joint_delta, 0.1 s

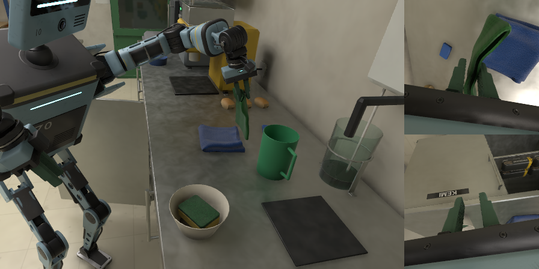R joints 128 62 -74 132 -81 78 -159, 423 -184 131, 29 37 -88, -78 62 0, 26. L joints 155 49 -113 75 -86 91 -27, 615 430 189, 25 20 -95, -72 -62 -32, 20. Torso joints 366. Camera 944 -434 568, -42 74 -52, 85 53 8

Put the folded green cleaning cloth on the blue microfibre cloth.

R500500500501500500501500 L491523494556477479538480
